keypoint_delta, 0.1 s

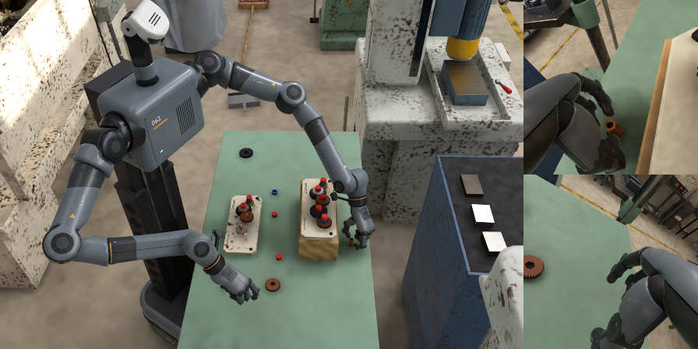R -129 1241 762, 0 100 0, 88 0 -47, 43, tips 17 6 120, 27 87 121, 6 44 75, -13 40 67. L 244 1343 1020, -31 95 -11, -59 -10 80, 14, tips 18 -25 107, 26 -68 109, 6 -44 75, -13 -40 67. Base. Camera 1358, -4 70 71, 100 5 0

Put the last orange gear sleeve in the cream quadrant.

R500500500496500502504500498t500500500i500500500m500500500r500500500 L501499499499501500499501500t500500501i500500500m500500499r500500500 B500500500
